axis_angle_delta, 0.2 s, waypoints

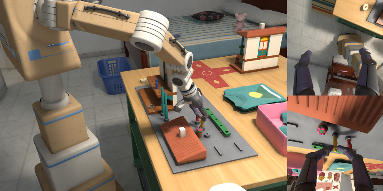R 445 -476 853, 42 -4 -91, 12 99 1, 7, tips 0 -11 145, 0 12 146. L 358 308 1109, 0 0 -100, 0 -100 0, 126, tips 0 75 146, 0 -74 147. Base. Camera -228 -1121 1457, 47 75 -47, 82 -56 -7

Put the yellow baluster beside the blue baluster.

right position: 0.0 0.1 4.1; rotation: -0.27 0.09 -0.96 0.6; gripper: 0.0; thumb: 0.0 1.5 -0.7; index: 0.0 -2.3 -1.1
left position: 0.0 0.0 0.0; rotation: -0.54 -0.84 0.07 0.1
base: 0.0 0.0 0.0
